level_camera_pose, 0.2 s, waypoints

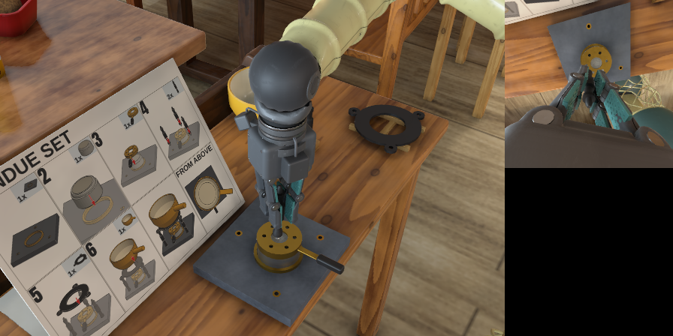R 39 613 603, 0 100 0, 90 0 44, 14. Camera 770, 0 66 75, 100 0 0
R510653401500600500590500544014

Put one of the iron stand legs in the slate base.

R509658390500600500583500556000
